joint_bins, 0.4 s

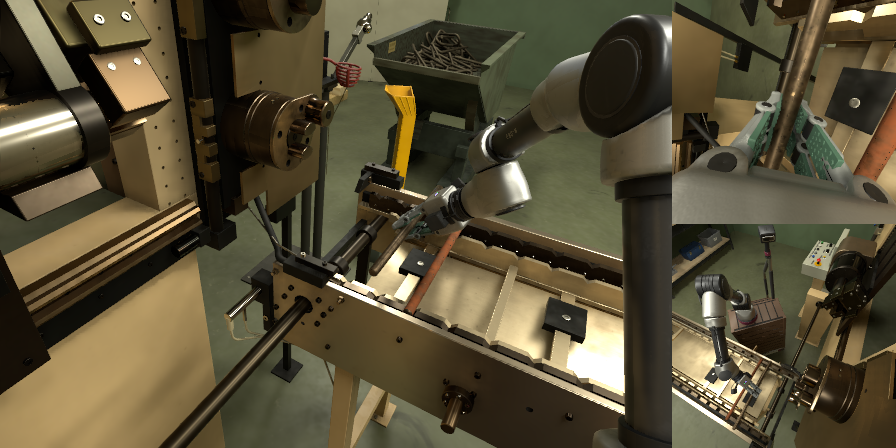R joints 14 29 101 70 33 -20, 910 -134 967, 63 37 -68, -49 -49 -72, 17. Camera 197 264 1486, 79 -26 -55, -27 -96 6

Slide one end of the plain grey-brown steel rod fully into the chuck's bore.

106 99 136 108 121 170 0
